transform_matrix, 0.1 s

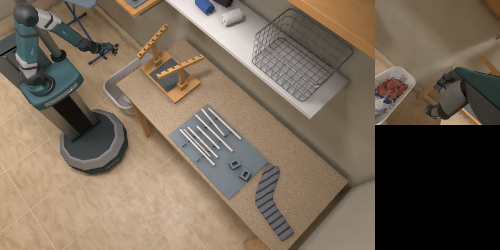R 46 424 117, 0 0 -100, 0 100 0, 42, tips 15 18 124, 22 75 125, 4 75 125. Base. Camera 1238 75 1531, -32 25 -91, 66 75 -3
matrix: -1.000 0.003 0.000 0.046 0.003 1.000 0.002 0.424 0.000 0.002 -1.000 0.117; gripper: 0.042; thumb: 0.015 0.018 0.124; index: 0.022 0.075 0.125; middle: 0.004 0.075 0.125
base: 0.000 0.000 0.000

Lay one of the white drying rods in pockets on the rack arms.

matrix: -1.000 0.002 -0.002 0.046 0.002 1.000 0.002 0.424 0.002 0.002 -1.000 0.117; thumb: 0.015 0.018 0.125
base: 0.023 0.000 0.000
